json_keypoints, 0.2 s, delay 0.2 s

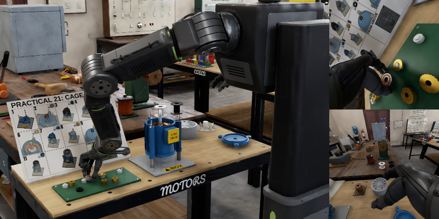R 524 -227 1016, 23 66 -72, 94 -33 0, 66, tips 13 0 105, 19 79 106, 6 79 105, -8 34 55, -18 33 50. L 485 382 782, 4 30 -95, -100 4 -3, 41, tips 12 -12 104, 20 -67 105, 5 -66 105, -8 -33 55, -18 -33 50. Base. Camera -808 933 1412, 80 -54 -27, -56 -83 -1
{"right": {"points": [496.5, -306.3, 1102.1, 482.9, -213.0, 1016.3, 564.5, -241.4, 1015.9], "thumb": [12.5, -0.2, 104.8], "index": [19.4, 78.8, 105.6], "middle": [5.5, 78.8, 105.1], "ring": [-8.4, 33.9, 55.1], "little": [-17.9, 33.1, 49.7]}, "left": {"points": [480.4, 345.7, 895.8, 454.5, 383.2, 780.7, 515.8, 380.6, 782.4], "thumb": [12.3, -12.4, 104.3], "index": [19.6, -67.0, 105.1], "middle": [5.3, -65.8, 105.0], "ring": [-8.4, -33.4, 55.4], "little": [-17.8, -32.6, 50.0]}, "base": [0.0, 0.0, 0.000]}

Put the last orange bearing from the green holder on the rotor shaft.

{"right": {"points": [497.2, -305.8, 1102.4, 483.5, -212.5, 1016.5, 565.1, -241.0, 1016.1], "thumb": [12.5, 0.0, 104.8], "index": [19.4, 78.7, 105.6], "middle": [5.5, 79.1, 105.5], "ring": [-8.3, 34.0, 54.9], "little": [-17.6, 33.1, 49.2]}, "left": {"points": [480.6, 346.1, 894.5, 461.1, 383.5, 779.7, 508.7, 381.4, 780.8], "thumb": [12.3, -19.3, 104.3], "index": [19.5, -60.5, 105.1], "middle": [5.3, -57.6, 105.0], "ring": [-8.4, -33.4, 55.3], "little": [-17.5, -32.6, 50.1]}, "base": [0.0, -0.1, 0.000]}
